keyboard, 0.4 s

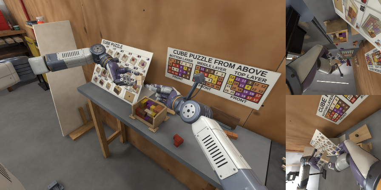R 33 310 489, -87 -6 49, 42 43 80, 20, tips 15 23 124, 15 71 125, 7 44 74, -10 40 66, -21 39 60. L -29 303 549, 91 -18 -38, 3 -88 47, 6, tips 16 -33 124, 15 -63 125, 7 -44 65, -10 -42 58, -22 -41 53. Camera 516, 0 59 81, 100 0 0

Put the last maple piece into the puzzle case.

R> a12 w8 j1 x1 L> x6
